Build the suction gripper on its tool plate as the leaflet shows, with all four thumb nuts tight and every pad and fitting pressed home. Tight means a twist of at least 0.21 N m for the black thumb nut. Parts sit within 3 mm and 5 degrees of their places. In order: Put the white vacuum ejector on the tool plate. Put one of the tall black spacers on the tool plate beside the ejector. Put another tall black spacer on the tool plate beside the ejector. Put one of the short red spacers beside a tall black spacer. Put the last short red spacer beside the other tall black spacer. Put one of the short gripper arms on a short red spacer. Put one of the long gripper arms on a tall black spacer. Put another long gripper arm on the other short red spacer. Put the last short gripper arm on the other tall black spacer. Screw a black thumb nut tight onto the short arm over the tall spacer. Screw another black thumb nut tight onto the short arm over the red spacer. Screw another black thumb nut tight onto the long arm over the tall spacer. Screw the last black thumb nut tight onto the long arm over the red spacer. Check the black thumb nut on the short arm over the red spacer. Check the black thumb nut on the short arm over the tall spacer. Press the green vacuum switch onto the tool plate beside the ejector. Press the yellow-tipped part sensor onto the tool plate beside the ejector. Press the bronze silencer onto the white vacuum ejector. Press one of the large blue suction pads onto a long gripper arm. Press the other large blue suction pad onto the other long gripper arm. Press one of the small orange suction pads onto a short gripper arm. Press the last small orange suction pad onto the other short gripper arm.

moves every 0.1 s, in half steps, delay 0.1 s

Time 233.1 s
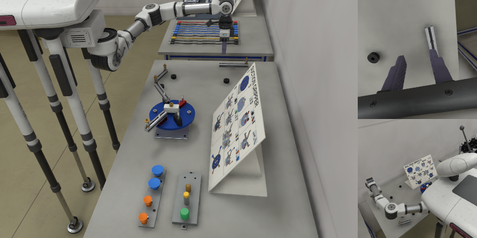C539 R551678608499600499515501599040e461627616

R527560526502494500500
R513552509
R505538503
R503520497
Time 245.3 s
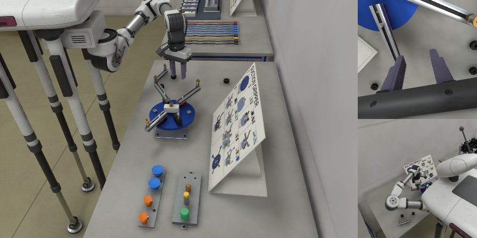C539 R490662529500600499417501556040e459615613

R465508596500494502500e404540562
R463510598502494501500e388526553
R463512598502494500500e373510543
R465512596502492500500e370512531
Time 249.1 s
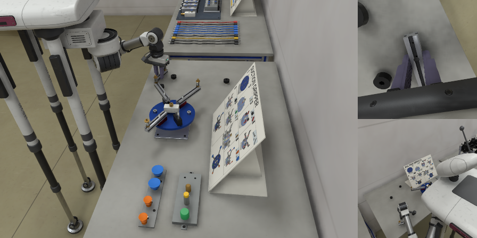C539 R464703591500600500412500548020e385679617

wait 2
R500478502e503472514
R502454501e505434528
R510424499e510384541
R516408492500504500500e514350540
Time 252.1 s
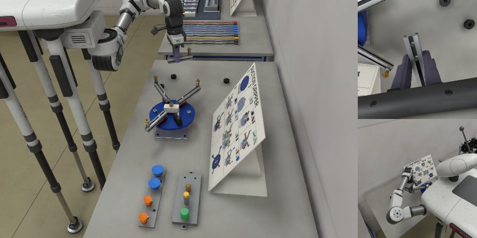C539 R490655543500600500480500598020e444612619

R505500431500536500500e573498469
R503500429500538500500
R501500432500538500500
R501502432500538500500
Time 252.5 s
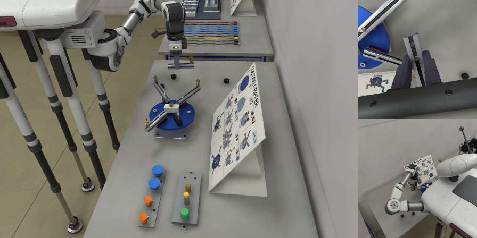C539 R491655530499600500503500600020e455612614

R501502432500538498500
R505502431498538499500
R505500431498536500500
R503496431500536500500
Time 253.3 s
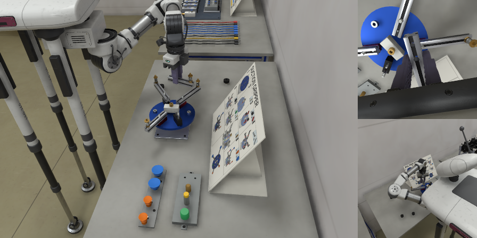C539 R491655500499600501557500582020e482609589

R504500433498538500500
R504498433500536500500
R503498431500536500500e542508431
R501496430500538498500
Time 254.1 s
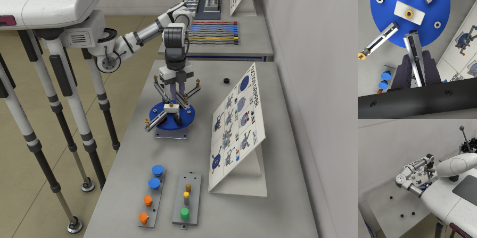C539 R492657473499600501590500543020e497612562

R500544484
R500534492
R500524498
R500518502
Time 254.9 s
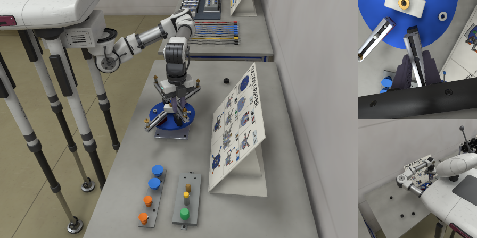C539 R492667471499600500592500539020e499617561

hold
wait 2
R500500500
R498502499500502500500
R497504497
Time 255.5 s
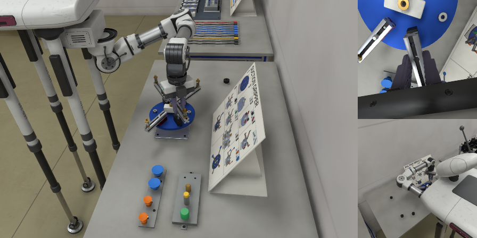C539 R492667471499600500592500539020e499617561

R500504498
R500504500
R500504500
R500504500
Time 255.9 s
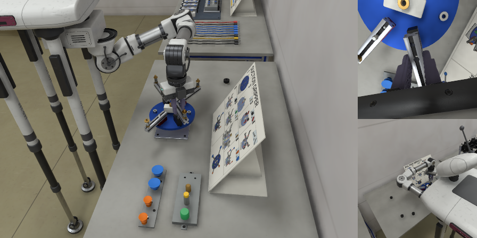C539 R492668471499600500592501538020e499617561

R500504500
R500506500
R500508498
R500508498
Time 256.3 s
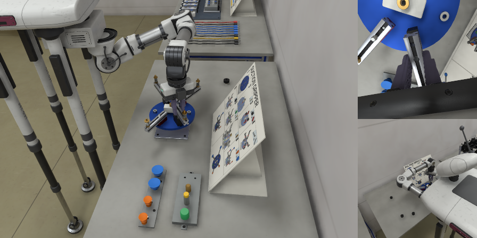C539 R492670471499600500592500538020e499618560

R500506498
R498504500
hold
R500502502
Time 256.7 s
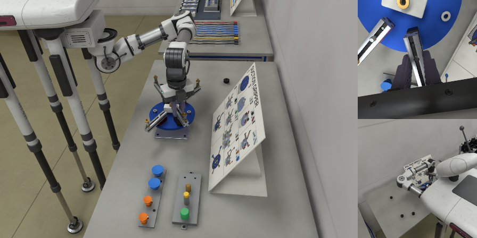C539 R492671471499600500592500538020e499618560

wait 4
R498500500
hold
R500502500
R500504500
R500504500
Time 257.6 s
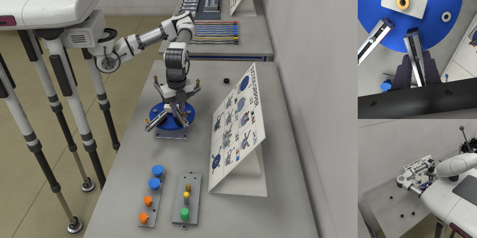C539 R492671471500600500592500538020e499619561

R500506498
R501510498
R500500500
hold
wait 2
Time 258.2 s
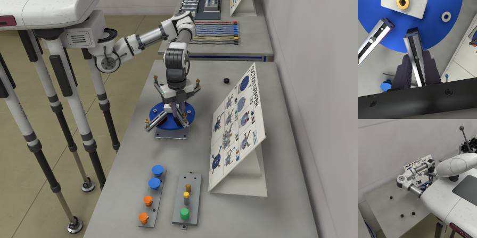C539 R492671471499600500592500538020e499619561

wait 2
R501498498
hold
R502500500
hold
R502502501
hold
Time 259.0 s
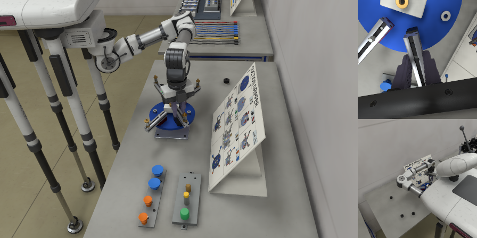C539 R492671471499600500592500538020e499619560

R500504502
hold
R500506500
R502508500
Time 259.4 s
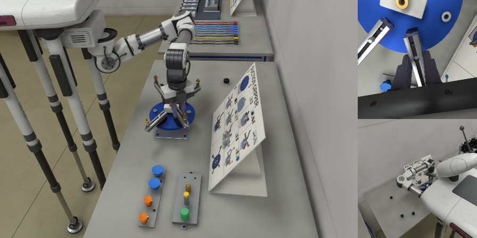C539 R492672471499600500592501538020e499619561

R502512500500500498500
R500512502
R500510502
R500508502
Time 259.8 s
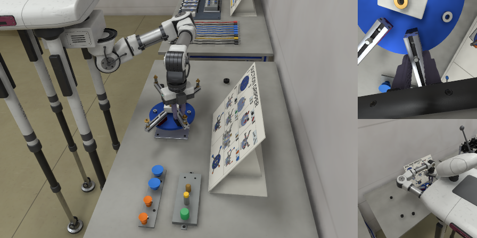C539 R492674471500600500592500538020e500620561

R500508500
R500508500
R500506500
R500504502
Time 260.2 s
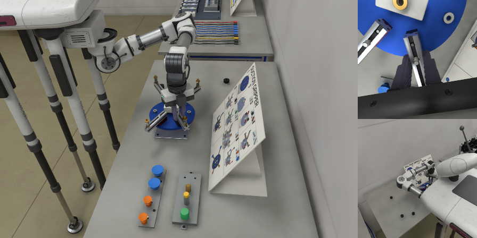C539 R492676471500600500592500538020e500621561

hold
hold
R500500500
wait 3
R500500500500500500518
hold
hold
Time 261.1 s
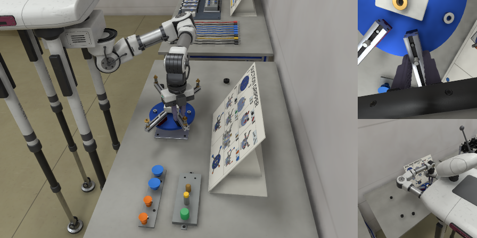C539 R492676471500600500592500538020e500621561

hold
hold
hold
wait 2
R502482500
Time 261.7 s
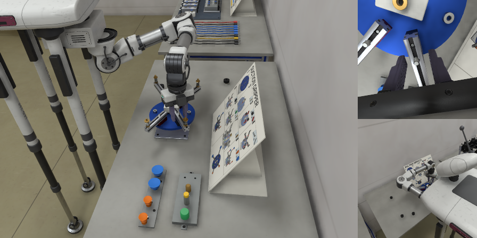C539 R492676471500600500592500538038e500621561

R502458500500500500505
R504428499
R503412505500496500503
R500420525500484500500
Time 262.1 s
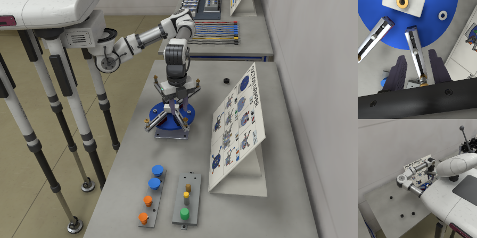C539 R493665471500600500592500539038e499617561

R498442548500472500500
R496472565500466500500
R497492571500464502500
R497500569500462502500
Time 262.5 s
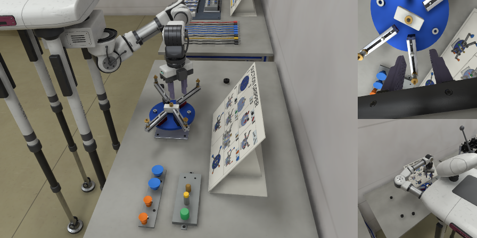C539 R492655481500600499583500556041e494610569

R496500567502462500500
R494500566502462500500
R494500566500462500506
R494502566500464500500e460504562
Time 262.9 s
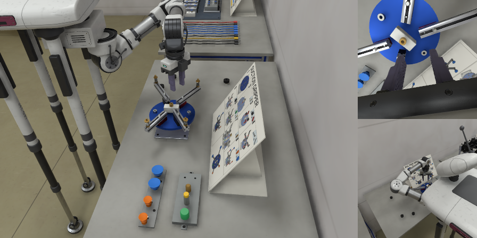C539 R491655496500600500562500578041e484608586

R492502566500464502503
R492502566500462502500
R494500566500462500504
R496500567502464500500
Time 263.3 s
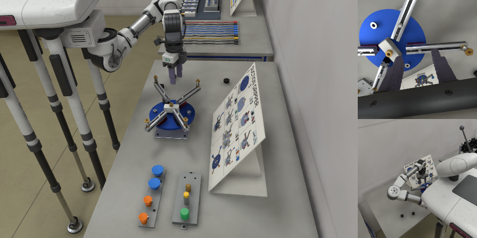C539 R490655508500600499542501591047e477609596

R498500566502464501500
R496500567500462502500
R497500569500462500500
R497502569500464500500
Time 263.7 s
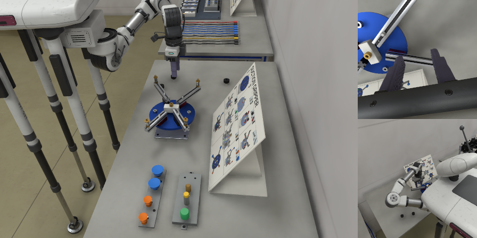C539 R489655524500600499513501599045e461610609

R496502565500464500505
R498502565500462500500
R498504565502462500500e438510532
R496504567502464500500
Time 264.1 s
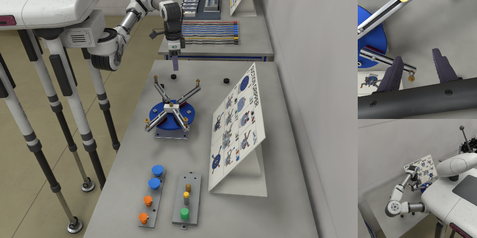C539 R489656536500600499489501599050e451611616

R495502567500464500500
R491502570500462502500
R491508570500462502500
R495514569502462500500
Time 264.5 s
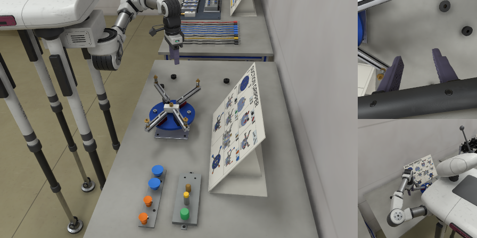C539 R488656550500600499463501593050e437613622

R497520569502464500500
R494526574500464500500
R491532579500464500500
R486542582500464500500
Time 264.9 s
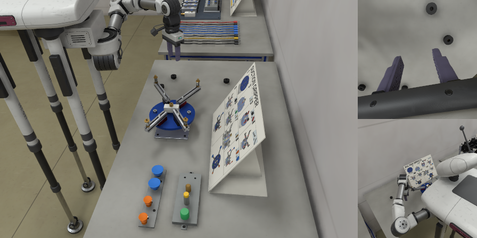C539 R487661565500600499440501580050e422616625

R481554581500466500500
R480568573502470500500
R482578558502474500500e446548506
R488580534
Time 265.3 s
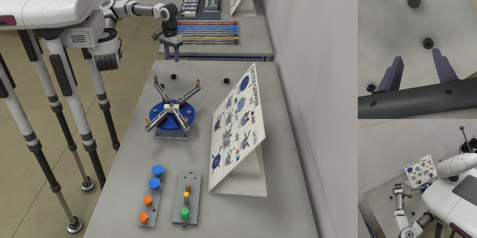C539 R483673581500600500423500564050e407624627

R497572511500494500500
R502556501
R504538499
R502520500
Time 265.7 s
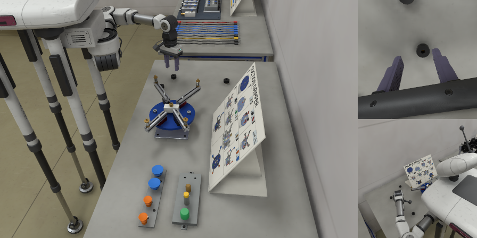C539 R482688584500600499420500560050e403633628

hold
hold
hold
B498497500
B493490500
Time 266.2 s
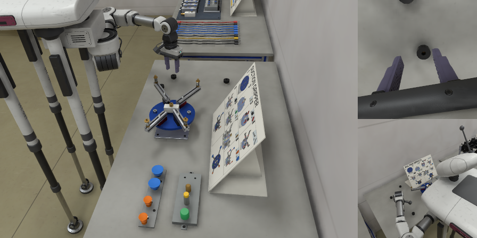C539 R482689584500600499420500560050e403633628

B486481500
B479472500
B476467500
B476468501
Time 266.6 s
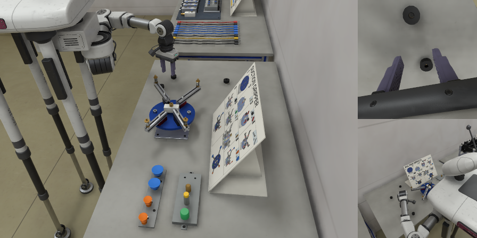C539 R476689575500600499420500560050e398633621

B480473501
B486481500
hold
hold
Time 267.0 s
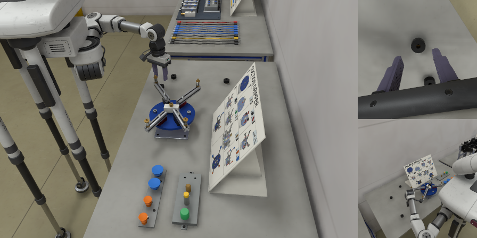C539 R468688565500600500420500560050e389633609

hold
hold
hold
hold
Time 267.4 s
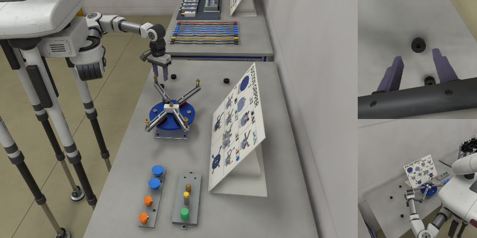C539 R469688566500600500420500560050e390633610

hold
R498506500500500500503
R498514499500500500496
R496526499
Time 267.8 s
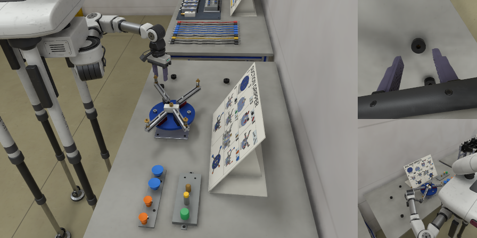C539 R468690566500600499420500560050e389633610

R498534499500500500494
R498538500
R500538498
R500534498
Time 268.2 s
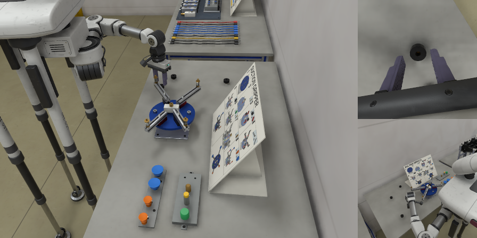C539 R468696565500600499420500560044e389636610

R500528500
R499520502
R500512502500500500503
R500506500
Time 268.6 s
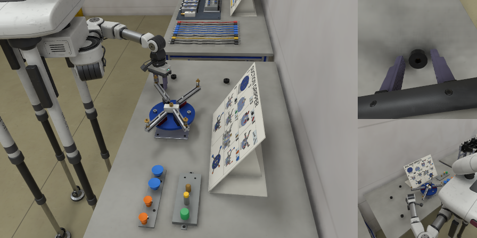C539 R468702565500600499420500560044e389639610

hold
hold
R500500500500500500495
hold
hold
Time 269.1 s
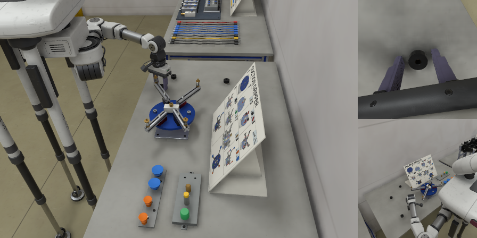C539 R468702565500600499420500560047e389639610

R500500502500500500493
R499500502500500500460
R498500500500500500464
hold
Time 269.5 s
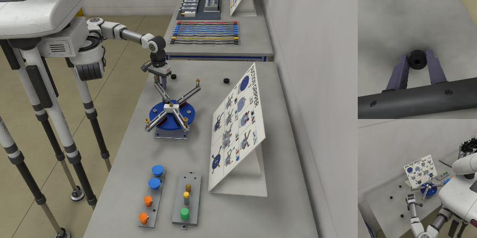C539 R468702566500600499420500560028e389639610

hold
hold
hold
R500480500
R500454500
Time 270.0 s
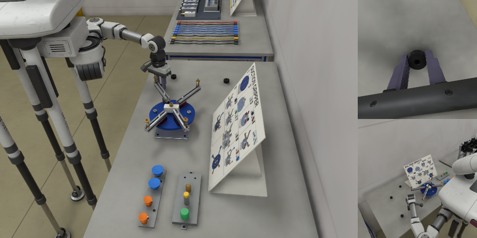C539 R468702566500600499420500560028e389639610

R503426495
R510410489
R518400483
R523398478e536452497
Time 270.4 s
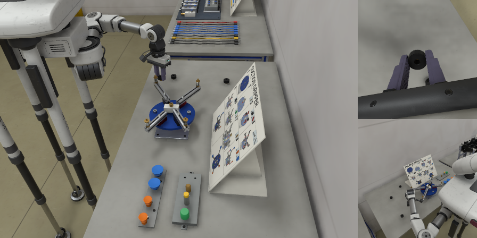C539 R469686564500600500420500560028e390632610

R524398473
R525402469
R526410454
R527422437
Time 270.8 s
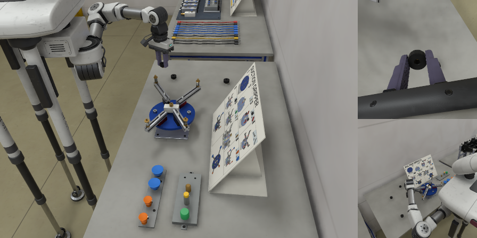C539 R474663557500600500420500560028e401618608

R529448418
R527472404
R523490397e588468473
R521498396e601496476
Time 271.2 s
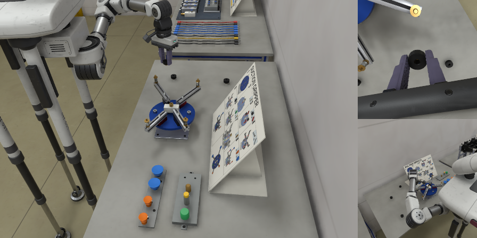C539 R479656541500600500420500560028e412609604

R519502396e602500472
R519502398e607502465
R519500398e606502454
R521500396e602498445
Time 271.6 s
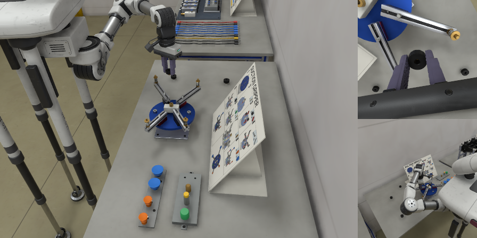C539 R484656517500600500420500560028e439608595

R521500396e604508437
R520498394e598504430
R522498391e589496422
R522496391e589506413
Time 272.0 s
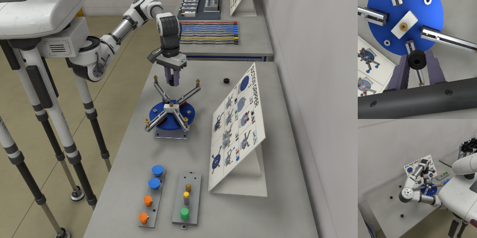C539 R487656498500600500420500560028e455608584

R520496392e581510411
R518502400
R514520424
R508538449
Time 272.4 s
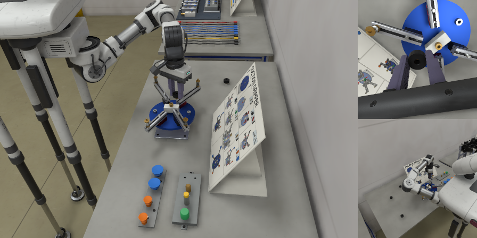C539 R491656476500600500420500560028e471608566

R504544474
R502538491
R500528500
R499518502
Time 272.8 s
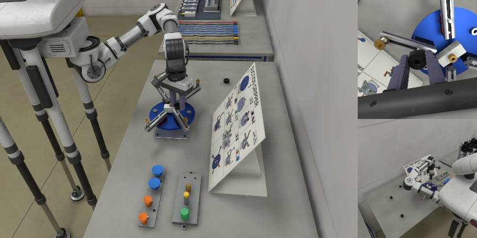C539 R492664471500600500420500560028e475610560

R500512502
R500508500
R500506500
R499506502
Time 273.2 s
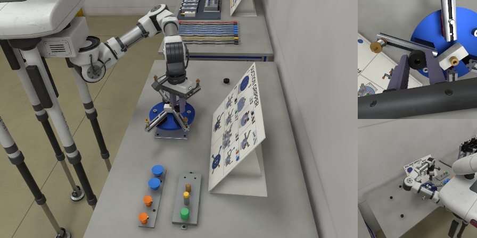C539 R492666471500600499420500560028e476611561

hold
hold
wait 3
R500502500
R498504500
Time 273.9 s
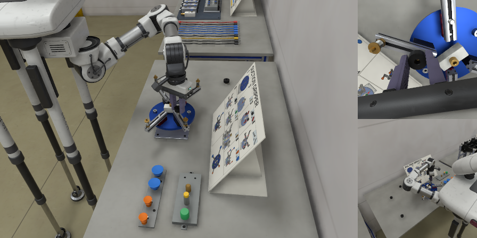C539 R492667472500600499420500560028e476612561

hold
hold
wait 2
R500502500
R500504500
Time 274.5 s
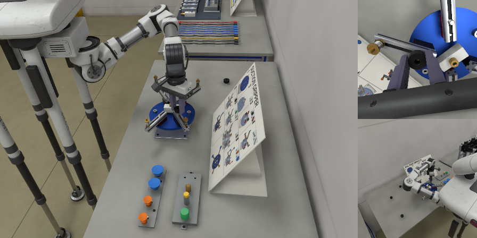C539 R492668472500600499420500560028e476612561

hold
R498502500
R498502500
Re504508501
